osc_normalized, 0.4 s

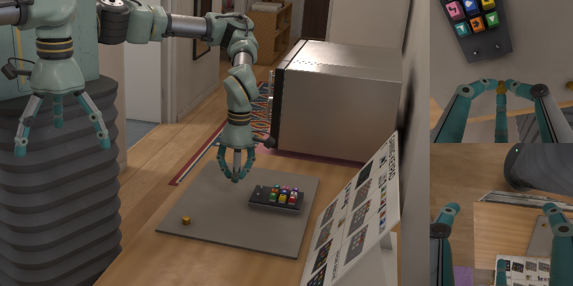R 353 -144 320, 0 0 -100, 0 100 0, 142, tips 0 -82 147, 71 41 147, -71 41 147. L 369 356 76, 0 0 -100, 64 -77 0, 16, tips 0 15 146, 13 -8 146, -15 -9 146. Base. Camera 1136 -648 690, -59 71 -38, 76 65 4

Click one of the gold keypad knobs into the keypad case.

[0.000, 0.000, 0.000, 0.000, 0.000, 0.000, -1.00, 0.000, 0.000, 0.000, 0.000, 0.000, 0.000, 0.000, 0.000, 0.000, 0.223, 0.266, -0.014, 0.000, 0.000, 0.000, 0.99, 0.000, 0.000, 0.000, 0.000, 0.000, 0.000, 0.000, 0.000, 0.000, 0.000, 0.000, 0.000]
